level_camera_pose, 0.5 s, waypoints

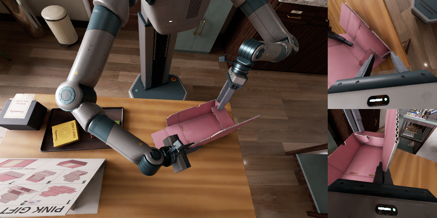R 221 635 137, 81 50 32, 36 0 -93, 2. L 338 600 336, -15 88 -44, 28 47 84, 62. Base. Camera 1482, 10 90 44, 99 -11 0
R555659284581550532536500407002 L585650334485588456528547584062 B500500500

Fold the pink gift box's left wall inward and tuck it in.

R555659284582550529534500406001 L583651329485589456528546584062
